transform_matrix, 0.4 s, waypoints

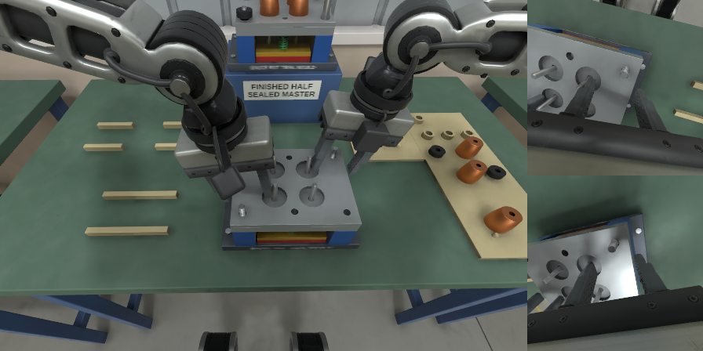R 385 -122 107, 0 17 -98, 1 -98 -17, 56. L 328 28 109, 1 -17 -98, -1 98 -17, 56. Base. Head 0 52. Camera 115 0 420, 62 0 -79, 0 -100 0
right matrix: 1.000 0.010 0.005 0.385 0.009 -0.985 0.174 -0.122 0.006 -0.174 -0.985 0.107; gripper: 0.056
left matrix: -1.000 -0.011 0.008 0.328 -0.012 0.985 -0.173 0.028 -0.006 -0.173 -0.985 0.109; gripper: 0.056
base: 0.000 0.000 0.000
head: 0.001 0.907

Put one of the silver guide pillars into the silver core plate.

right matrix: 1.000 0.018 -0.006 0.427 0.019 -0.985 0.173 -0.158 -0.003 -0.173 -0.985 0.152; gripper: 0.028
left matrix: -0.928 -0.368 0.060 0.332 -0.373 0.917 -0.145 0.050 -0.002 -0.157 -0.988 0.153
head: 0.000 0.906
